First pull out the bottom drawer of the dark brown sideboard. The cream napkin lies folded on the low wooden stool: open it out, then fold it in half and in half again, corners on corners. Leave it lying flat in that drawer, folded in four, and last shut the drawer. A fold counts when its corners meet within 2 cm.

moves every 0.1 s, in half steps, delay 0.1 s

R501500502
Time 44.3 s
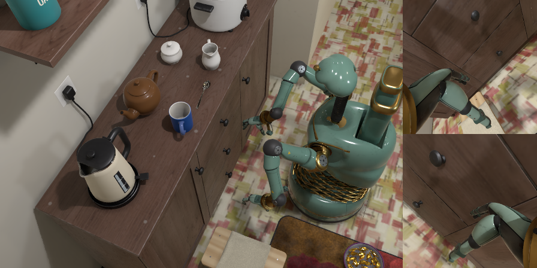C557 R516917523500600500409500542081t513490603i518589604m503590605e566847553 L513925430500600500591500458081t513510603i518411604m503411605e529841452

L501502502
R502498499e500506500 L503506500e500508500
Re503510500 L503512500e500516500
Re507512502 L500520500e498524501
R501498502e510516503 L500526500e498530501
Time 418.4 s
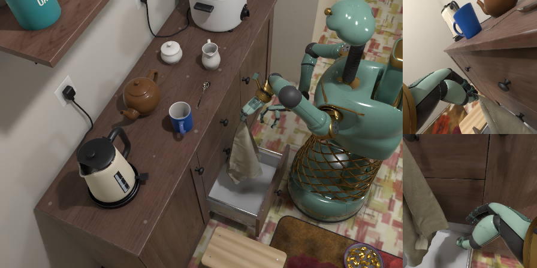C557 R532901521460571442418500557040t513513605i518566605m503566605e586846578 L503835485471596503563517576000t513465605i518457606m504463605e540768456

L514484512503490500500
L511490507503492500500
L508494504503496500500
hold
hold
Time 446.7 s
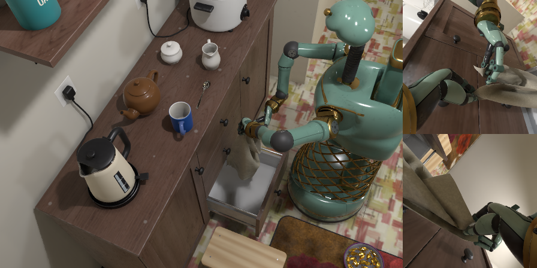C557 R510872499403514479521500402010t509536605i518541605m504577607e557814551 L501865487461592505518513402000t512465605i518458605m504461605e532787426

Rm500505499
Rm500505499
Rm500505499
Rm500505499
hold
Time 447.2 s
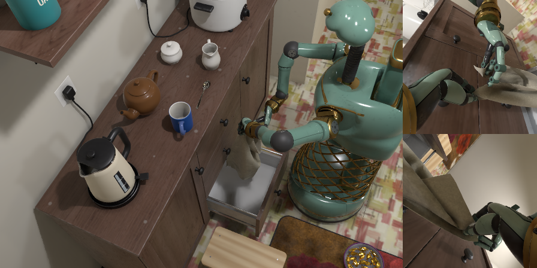C557 R510872499403514479521500402013t509537605i518541605m503584606e557814551 L501865487461592505518513402000t512465605i518458605m504461605e532787426

hold
hold
hold
hold
hold
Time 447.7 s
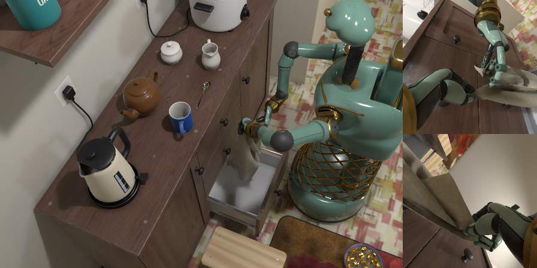C557 R510872499403514479521500402014t509537605i518541605m503587605e557814551 L501865487461592505518513402000t512465605i518458605m504461605e532787426

hold
hold
hold
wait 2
L504498505500500503500
L503498510499500506500
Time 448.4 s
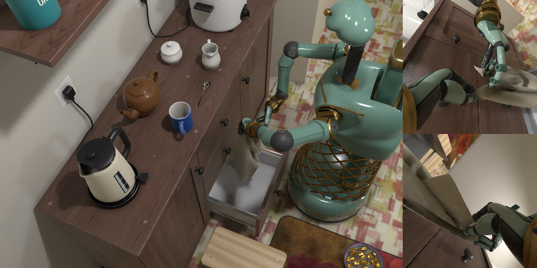C557 R510872499403514479521500402014t509537605i518541605m503587605e557814551 L501865487461592505518513402000t512465605i518458605m504461605e532787426

L504500515498500507500
L504498518496498508500
L508498517497498510500
L514498514499500508500
L517498512499500508500
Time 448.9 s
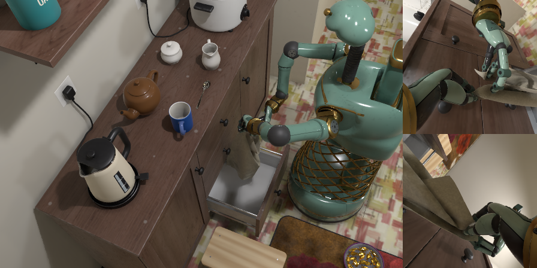C557 R510872499403514479521500402014t509537605i518541605m503587605e557814551 L501865491455589503518512402000t512465605i518458605m504461605e530786431

L520498510499498508500
L521498507497498510500
L521498507497500510500
L517498509497500510500
L516500510499498508500
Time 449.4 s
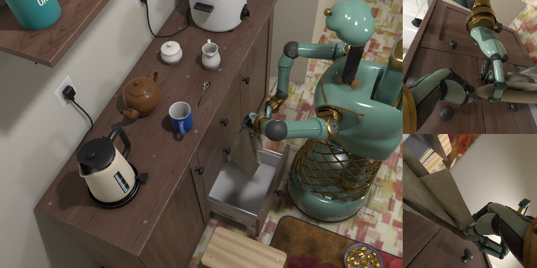C557 R510872499403514479521500402014t509537605i518541605m503587605e557814551 L506864493448585501518512402000t512465605i518458605m504462605e528785436

L513502513
L508500517
L505502516
L503502513
L502500509
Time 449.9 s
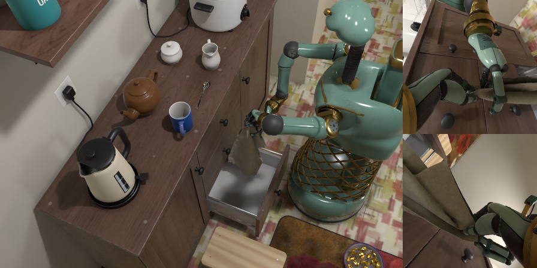C557 R510872499403514479521500402014t509537605i518541605m503587605e557814551 L508864497445584500518512402000t512465605i518458605m504462605e526786442

L502500506
hold
hold
hold
hold
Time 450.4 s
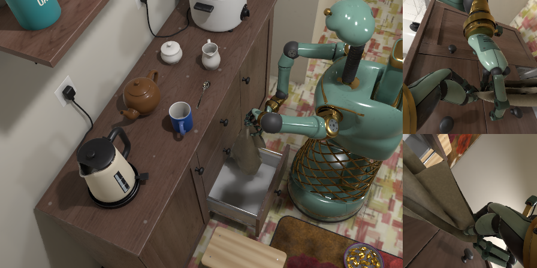C557 R510872499403514479521500402014t509537605i518541605m503587605e557814551 L508865498445584500518512402000t512465605i518458605m504462605e525786444

hold
hold
hold
hold
hold
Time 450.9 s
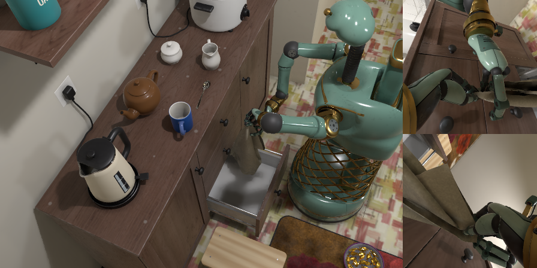C557 R510872499403514479521500402014t509537605i518541605m503587605e557814551 L508865498445584500518512402000t512465605i518458605m504462605e525786444

hold
hold
hold
hold
hold
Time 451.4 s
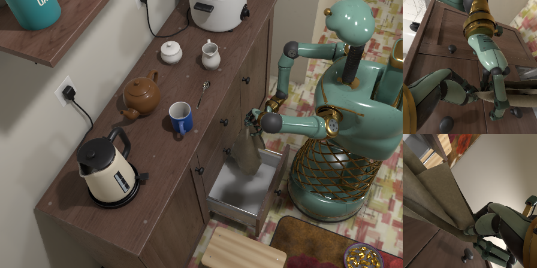C557 R510872499403514479521500402014t509537605i518541605m503587605e557814551 L508865498445584500518512402000t512465605i518458605m504462605e525786444

hold
hold
hold
hold
hold
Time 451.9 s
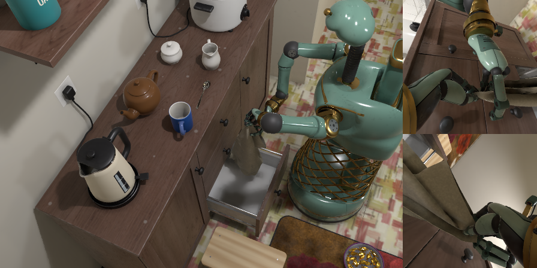C557 R510872499403514479521500402014t509537605i518541605m503587605e557814551 L508865498445584500518512402000t512465605i518458605m504462605e525786444

hold
hold
Rm500497500
Rm500494501
Rm499494500
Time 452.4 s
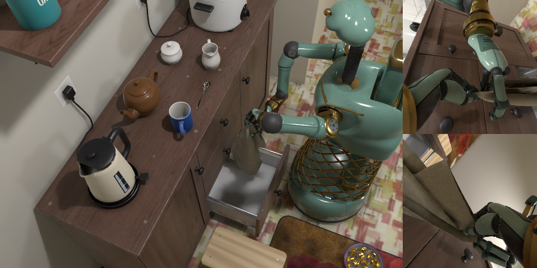C557 R510872499403514479521500402014t509537605i518541605m503586605e557814551 L508865498445584500518512402000t512465605i518458605m504462605e525786444

Rm498495500
Rm499494500
Rm500494500
Rm500494500
Rm500495500
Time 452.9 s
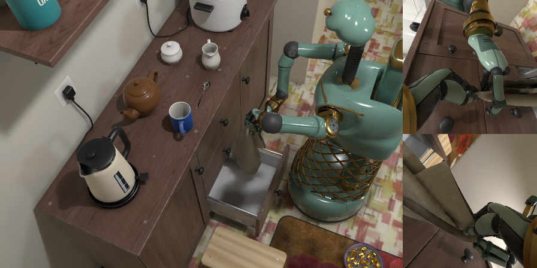C557 R510872499403514479521500402009t509537605i518541605m502577605e557814551 L508865498445584500518512402000t512465605i518458605m504462605e525786444

Rm500495499
Rm500495499
Rm500495499
Rm501495499
Rm501495499
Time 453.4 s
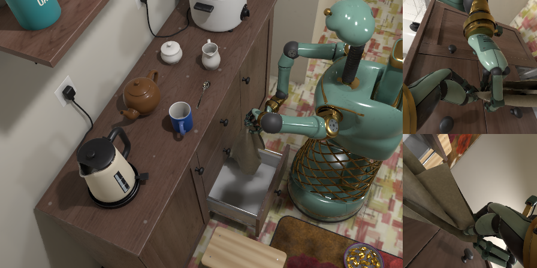C557 R510872499403514479521500402005t509537605i518541605m502569604e557814551 L508865498445584500518512402000t512465605i518458605m504462605e525786444

Rm500495499
Rm500495499
Rm500496499
Rm500496499
Rm500496500
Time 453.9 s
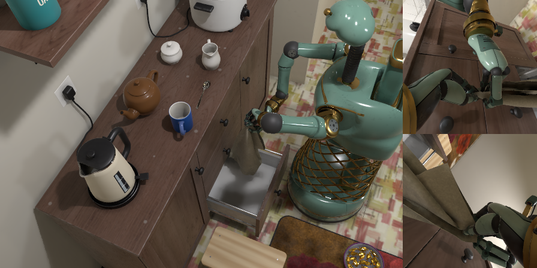C557 R510872499403514479521500402001t509537605i518541605m503561603e557814551 L508865498445584500518512402000t512465605i518458605m504462605e525786444

hold
Rm500496500
Rm500496499
Rm500496499
Rm501496499
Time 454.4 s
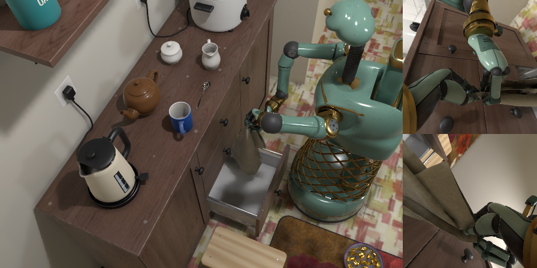C557 R510872499403514479521500402000t509537605i518541605m503555602e557814551 L508865498445584500518512402000t512465605i518458605m504462605e525786444

Rm501496499
Rm500496499
Rm500496499
Rm500496499
Rm500496499
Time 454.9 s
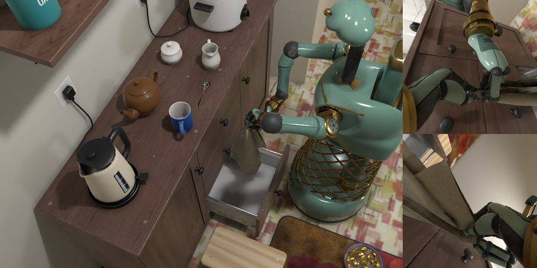C557 R510872499403514479521500402000t509537605i518541605m503549601e557814551 L508865498445584500518512402000t512465605i518458605m504462605e525786444

Rm500496499
hold
Rm500496498
hold
hold
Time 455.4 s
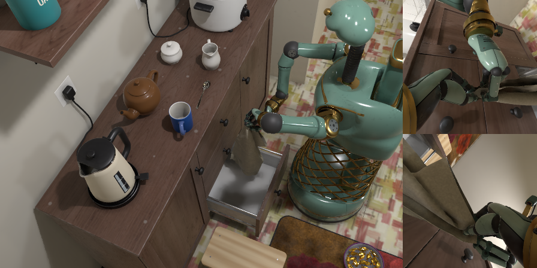C557 R510872499403514479521500402000t509537605i518541605m503547601e557814551 L508865498445584500518512402000t512465605i518458605m504462605e525786444

Rm501496498
hold
hold
hold
hold
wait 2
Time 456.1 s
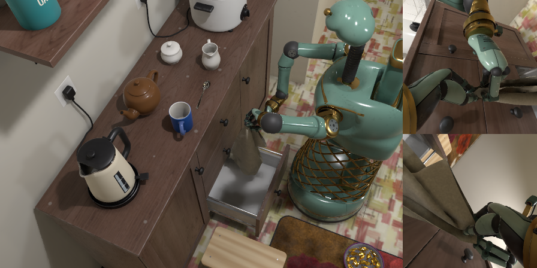C557 R510872499403514479521500402000t509537605i518541605m504547601e557814551 L508865498445584500518512402000t512465605i518458605m504462605e525786444

hold
hold
hold
hold
hold
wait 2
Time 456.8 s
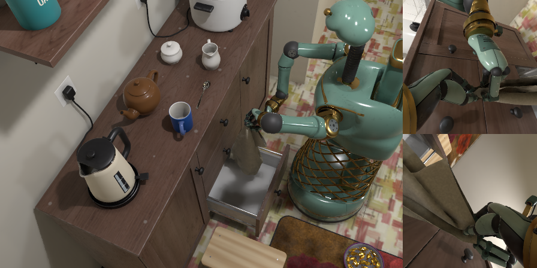C557 R510872499403514479521500402000t509537605i518541605m504547601e557814551 L508865498445584500518512402000t512465605i518458605m504462605e525786444

hold
hold
hold
hold
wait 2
Lt501494498i500503499m499499499
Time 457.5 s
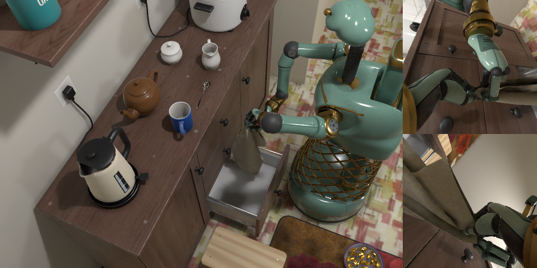C557 R510872499403514479521500402000t509537605i518541605m504547601e557814551 L508865498445584500518512402000t512465605i518458605m504462605e525786444

Lt501503499i500495500m499491500
Lt500508500i500490500m500491499
Lt500509500i500487500m500488500
Li500492499
Li500498500
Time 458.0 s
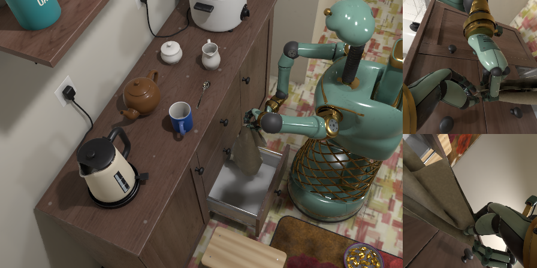C557 R510872499403514479521500402000t509537605i518541605m504547601e557814551 L508865498445584500518512402011t512472604i518447606m504450605e525786444

Lt500501500
hold
hold
hold
hold
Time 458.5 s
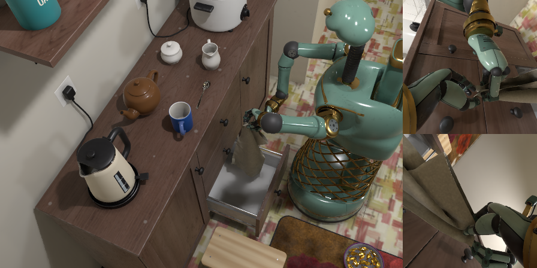C557 R510872499403514479521500402000t509537605i518541605m504547601e557814551 L508865498445584500518512402015t512474604i518447606m504447605e525786444

L500498500
L499496498500502497500
L497490500503502490500
L494486499503502485500
L492484499504502482500
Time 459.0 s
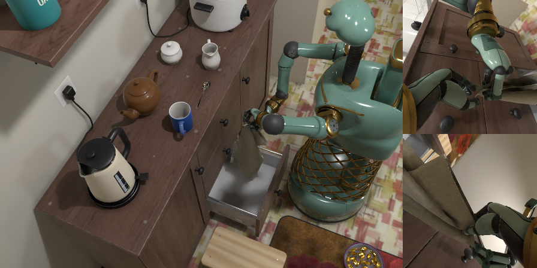C557 R510872499403514479521500402000t509537605i518541605m504547601e557814551 L507863498449586502518512402015t512474604i518447605m504447605e527785442

L493482501503502485500
L492482503503502488500
L492484503503502488500
L496488501503502490500
L498490501501500494500
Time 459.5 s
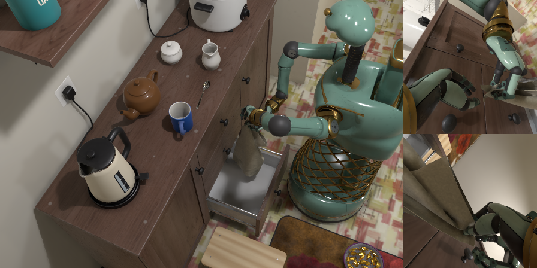C557 R510872499403514479521500402000t509537605i518541605m504547601e557814551 L505859498462592505517513402015t512474604i518447605m504447605e531781437

L498494501500500497500
L501496502500500497500
hold
hold
hold
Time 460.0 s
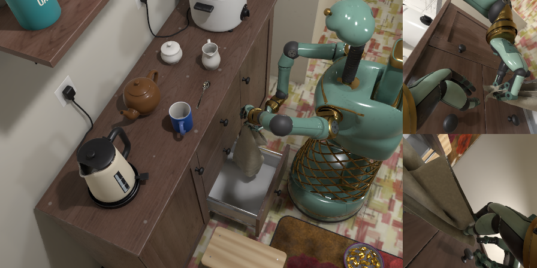C557 R510872499403514479521500402000t509537605i518541605m504547601e557814551 L505858498465593505518512402015t512474604i518447605m504447605e532780437

hold
hold
hold
hold
hold
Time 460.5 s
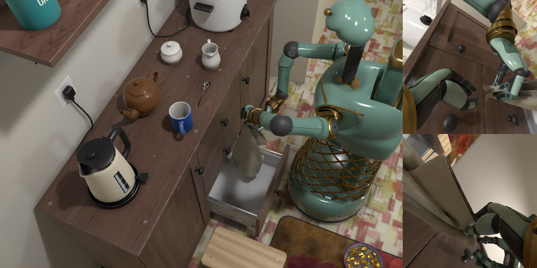C557 R510872499403514479521500402000t509537605i518541605m504547601e557814551 L505858498465593505518512402015t512474604i518447605m504447605e532780437

Lt500501500i500499500m500499500
Lt500509500i500491500m500491500
Lt500516500i500484500m500486500
Lm500487500
Lm500492500
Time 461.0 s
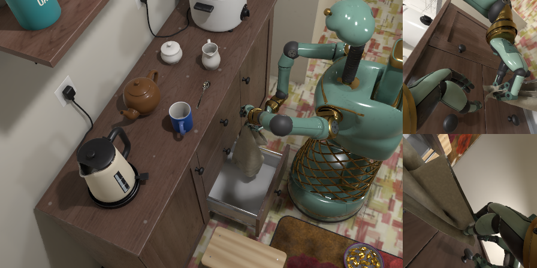C557 R510872499403514479521500402000t509537605i518541605m504547601e557814551 L505858498465593505518512402036t512485605i518436606m503437605e532780437

hold
hold
hold
hold
hold
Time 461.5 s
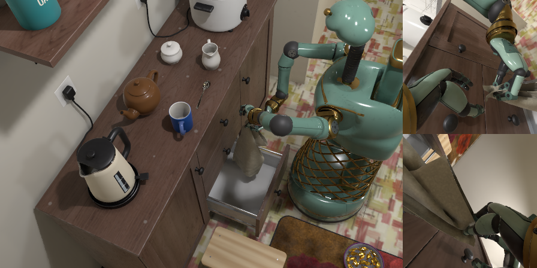C557 R510872499403514479521500402000t509537605i518541605m504547601e557814551 L505858498465593505518512402046t512490604i518431606m503432605e532780437

hold
L501502502
L505504503498500501500
L508506507497500502500
L511510507495500504500
L512514509495500504500
L512514509497500502500
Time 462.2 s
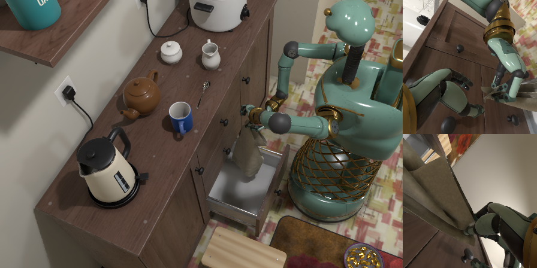C557 R510872499403514479521500402000t509537605i518541605m504547601e557814551 L506860499463593503518511402046t512490604i518431606m503432605e531780439

L509514505
L508514504498500501500e485518504
L507514502e486518501
L506512501
L506508501
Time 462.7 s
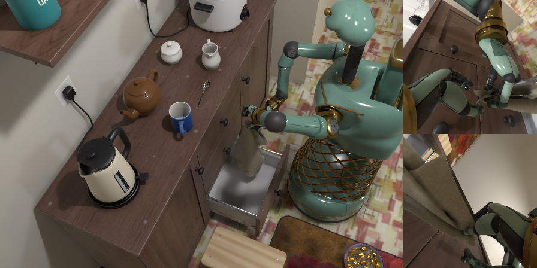C557 R510872499403514479521500402000t509537605i518541605m504547601e557814551 L508864500462592501518509402046t512490604i518431606m503432605e528783442

L504506502
hold
hold
L503500500t500498500i500501500m500501500
L502500499t500494500i500505500m500505500
hold
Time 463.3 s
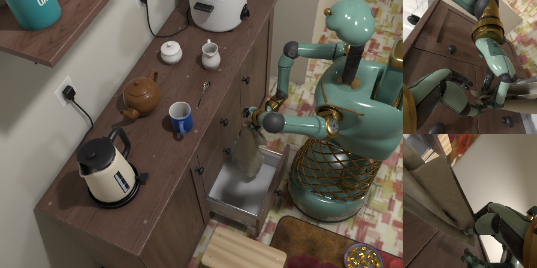C557 R510872499403514479521500402000t509537605i518541605m504547601e557814551 L508865500462592502518509402045t512489604i518432606m503432605e527784442

L502498499t500495500i500505500m500505500
Lt500496500i500506500m500505500
Lt500496500i500506500m500505500
Lt500496500i500506500m500505500
Lt500496500i500506500m500505500
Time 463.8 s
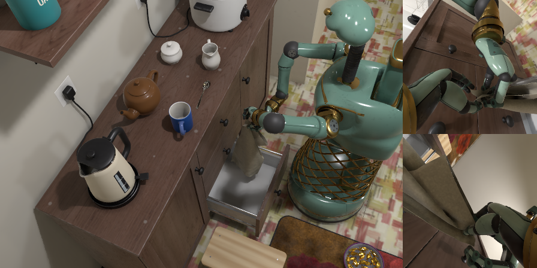C557 R510872499403514479521500402000t509537605i518541605m504547601e557814551 L508865500462592501518509402029t512482604i518441606m504440605e527784442

Lt500496500i500506500m500505500
Lt500496500i500506500m500505500
Lt500495500i500506500m500505500
Lt500495500i500506500m500505500
Lt500495500i500507500m500505500
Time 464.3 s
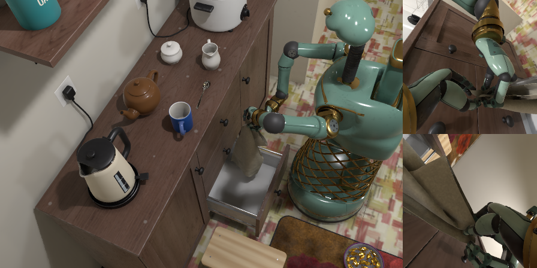C557 R510872499403514479521500402000t509537605i518541605m504547601e557814551 L508865500462592501518509402015t513476605i518450606m504448605e527784442

Lt500495500i500507500m500505500
Lt500495500i500507499m500505500
Lt500495500i500507498m500505500
Lt500495500m500505500
Lt500494500m500505500
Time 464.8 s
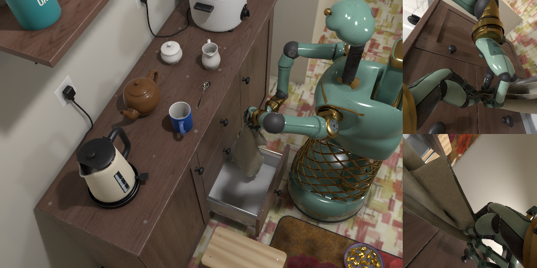C557 R510872499403514479521500402000t509537605i518541605m504547601e557814551 L508865500462592501518509402000t513470605i518459605m504456605e527784442

Lt500493500m500505500
Lt500492500m500505500
Lt501494498i499502499m500502499
Lt502488496i499506498m500504497
Lt502483494i498510496m501507496
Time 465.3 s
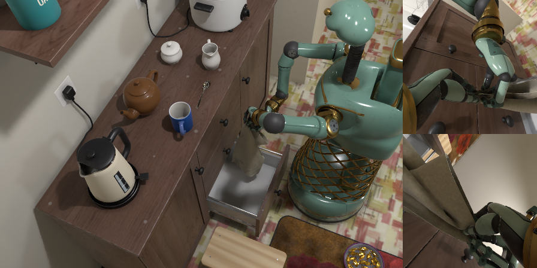C557 R510872499403514479521500402000t509537605i518541605m504547601e557814551 L508865500462592501518509402000t512468606i518458605m503459607e527784442

Lt502482495
Lt502483495
hold
hold
hold
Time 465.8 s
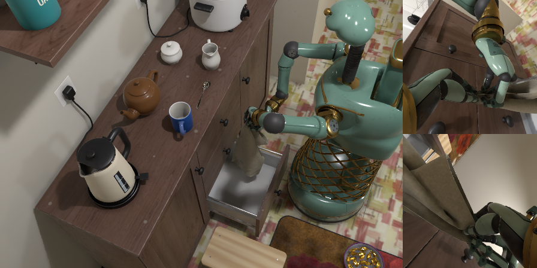C557 R510872499403514479521500402000t509537605i518541605m504547601e557814551 L508865500462592501518509402000t511467606i518458605m504459607e527784442

hold
hold
hold
hold
hold
hold
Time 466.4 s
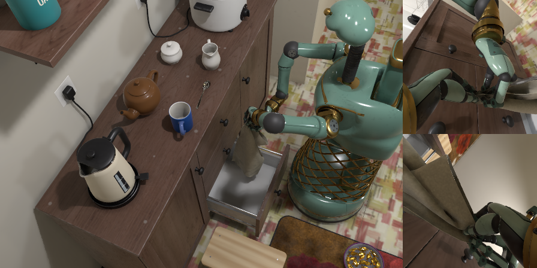C557 R510872499403514479521500402000t509537605i518541605m504547601e557814551 L508865500462592501518509402000t511467606i518458605m504459607e527784442

hold
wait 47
Ri499500500m500498501
Ri500502501m500505503
Ri500502501
Ri499502501m500504502
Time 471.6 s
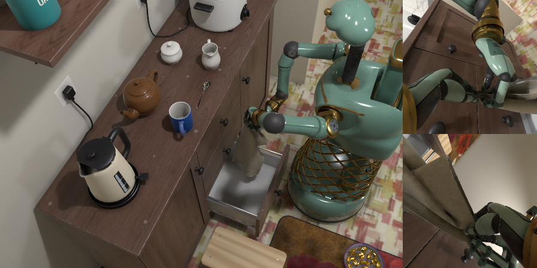C557 R510872499403514479521500402000t509537605i518542606m504548602e557814551 L508865500462592501518509402000t511467606i518458605m504459607e527784442

Ri499502501m500504501
Ri499502501m500504501
Ri500502500
Ri500502500m500504500
Ri500503500
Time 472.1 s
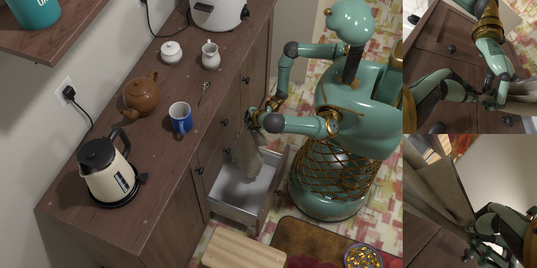C557 R510872499403514479521500402000t510542603i518549607m504555605e557814551 L508865500462592501518509402000t511467606i518458605m504459607e527784442

Rm500504500
Rm500504501
Rm500504501
Rm500504501
Rm500504500
